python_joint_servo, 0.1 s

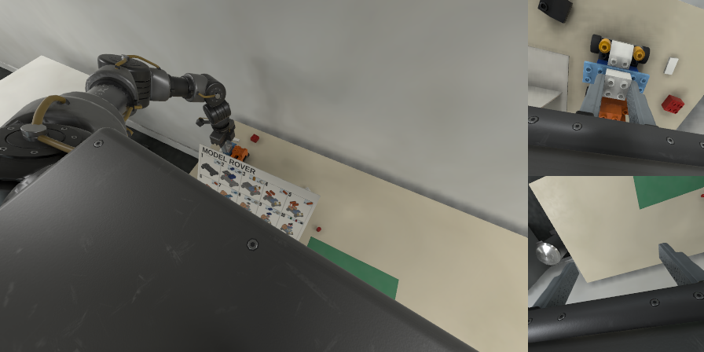R joints -4 136 2 124 -58 34 136, 357 -478 549, 0 0 -100, 0 100 0, 110. L joints 58 50 -92 73 -58 -11 27, 479 456 88, 0 0 -100, 99 11 1, 30. Torso joints 884. Base. Head 32 62. Camera 105 34 831, 40 25 -88, 53 -85 0
right.servo_j([-0.074, 2.366, 0.026, 2.160, -1.006, 0.597, 2.381])
right.gripper.move(0.110)
left.servo_j([1.016, 0.879, -1.609, 1.279, -1.011, -0.199, 0.465])
left.gripper.move(0.030)
torso.move(0.884)
base.move(0.000, 0.000, 0.000)
head.move(0.557, 1.080)

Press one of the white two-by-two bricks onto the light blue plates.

left.servo_j([1.008, 0.872, -1.608, 1.275, -1.005, -0.204, 0.474])
left.gripper.move(0.016)
